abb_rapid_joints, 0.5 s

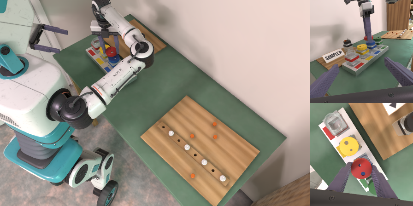R joints 97 21 -86 85 -84 97 -139, 487 -75 130, -1 0 -100, 41 -91 0, 55. L joints 42 82 -65 107 -10 43 -105, 444 202 118, 33 -92 -21, -94 -33 0, 128. Torso joints 341. Base. Camera -199 -640 996, 48 23 -84, 43 -90 0
T_ROB_R: MoveAbsJ [96.9,21.1,-86.5,85.2,-83.6,97.0,-139.2], vmax, fine, tool0;
T_ROB_R: g_MoveTo 55.0;
T_ROB_L: MoveAbsJ [42.1,81.9,-64.6,107.0,-10.2,43.4,-105.3], vmax, fine, tool0;
T_ROB_L: g_MoveTo 128.0;
Set_torso [341.1];
Set_base [0.0,0.0,0.0];

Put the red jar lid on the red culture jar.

T_ROB_R: MoveAbsJ [96.8,-2.7,-87.0,54.1,-86.0,95.9,-157.3], vmax, fine, tool0;
T_ROB_R: g_MoveTo 50.4;
T_ROB_L: MoveAbsJ [42.2,82.0,-64.6,107.2,-10.3,43.3,-105.2], vmax, fine, tool0;
